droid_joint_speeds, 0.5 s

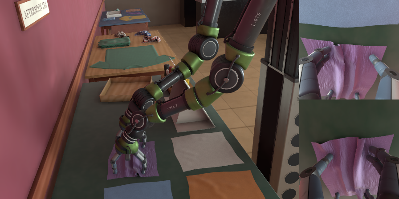R joints -17 8 57 -28 -30 -138, 523 -114 17, 0 0 -100, -100 9 0, 85, tips 0 -50 147, 12 56 147, -12 50 147. L joints -21 14 49 -24 -26 -146, 541 61 17, 0 0 -100, 100 -9 0, 97, tips 0 60 146, 12 -52 147, -12 -57 147. Torso joints 841. Base. Camera 513 968 743, -7 -90 -42, -99 11 -7

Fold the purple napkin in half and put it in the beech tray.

[0.00, 0.00, -0.01, 0.00, 0.00, 0.00, 0.32, 0.000, -0.016, -0.002, 0.000, 0.012, -0.002, 0.000, 0.017, -0.001, 0.00, 0.00, -0.01, 0.00, 0.00, 0.00, 0.29, 0.000, -0.028, 0.003, 0.000, 0.027, 0.003, 0.000, 0.021, 0.005, 0.000, 0.000, 0.000, 0.000]
